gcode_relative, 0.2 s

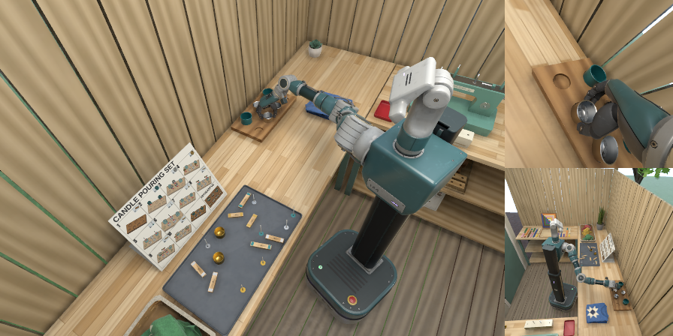R -47 -741 52, -2 1 -100, 75 -66 -2, 46, tips 15 14 124, 24 75 125, 6 75 125, -10 43 56, -22 42 51. Base. Camera 707 204 1187, -34 -51 -79, -78 62 -6

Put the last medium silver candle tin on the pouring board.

G91 G1 X0.0 Y0.0 Z0.0 A0.0 B0.0 C0.0 S49.0
M100 (thumb) 0.0 -3.7 -0.2
M100 (index) 0.2 3.3 0.1
M100 (middle) 0.0 2.1 0.0
